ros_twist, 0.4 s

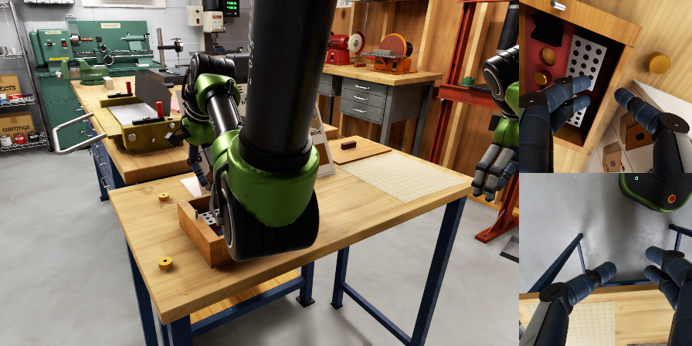R 413 -224 130, 0 0 -100, -50 87 0, 31, tips 0 3 139, 12 51 147, -12 51 147. L 507 360 97, -10 -12 -99, 70 70 -16, 26, tips 0 19 146, 12 -24 147, -12 -24 147. Base. Camera -178 260 427, 91 -2 -41, -2 -100 0

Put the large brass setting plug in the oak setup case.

right_twist: {linear: {x: 0.000, y: 0.001, z: 0.000}, angular: {x: 0.00, y: 0.00, z: 0.00}}
right_gripper: {position: 0.031}
right_thumb: {thumb_x: 0.000, thumb_y: 0.000, thumb_z: 0.000}
right_index: {index_x: 0.000, index_y: 0.000, index_z: 0.000}
right_middle: {middle_x: 0.000, middle_y: 0.000, middle_z: 0.000}
left_twist: {linear: {x: 0.081, y: 0.137, z: -0.002}, angular: {x: -0.02, y: 0.03, z: 0.33}}
left_gripper: {position: 0.026}
left_thumb: {thumb_x: 0.000, thumb_y: 0.000, thumb_z: 0.000}
left_index: {index_x: 0.000, index_y: 0.000, index_z: 0.000}
left_middle: {middle_x: 0.000, middle_y: 0.000, middle_z: 0.000}
cmd_vel: {linear: {x: 0.000, y: 0.000}, angular: {z: 0.000}}
